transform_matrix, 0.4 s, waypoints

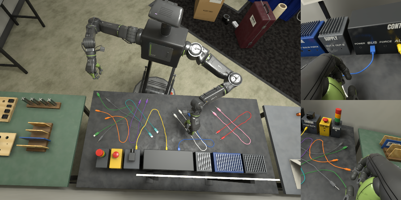R 361 -348 230, 4 38 -92, 100 -7 1, 4, tips 17 33 106, 18 61 108, 6 44 74, -10 40 66, -21 39 59. L 503 327 95, 19 -29 -94, -75 -66 6, 5, tips 17 -33 106, 18 -61 108, 6 -44 74, -10 -40 66, -22 -40 59. Base. Camera 867 107 1258, -40 -7 -92, -29 96 6
right matrix: 0.058 0.998 0.035 0.361 0.923 -0.067 0.378 -0.348 0.380 0.011 -0.925 0.230; gripper: 0.004; thumb: 0.017 0.033 0.106; index: 0.018 0.061 0.108; middle: 0.006 0.044 0.074; ring: -0.010 0.040 0.066; little: -0.021 0.039 0.059
left matrix: 0.637 -0.748 0.187 0.503 -0.691 -0.662 -0.291 0.327 0.342 0.056 -0.938 0.095; gripper: 0.005; thumb: 0.017 -0.033 0.106; index: 0.018 -0.061 0.108; middle: 0.006 -0.044 0.074; ring: -0.010 -0.040 0.066; little: -0.022 -0.040 0.059
base: 0.000 0.000 0.000

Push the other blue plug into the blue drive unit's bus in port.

right index: 0.018 0.061 0.107
left matrix: 0.141 -0.990 0.015 0.456 -0.922 -0.137 -0.363 0.344 0.361 0.038 -0.932 0.095; thumb: 0.018 -0.032 0.107; index: 0.018 -0.062 0.108; middle: 0.006 -0.044 0.075; little: -0.021 -0.040 0.059
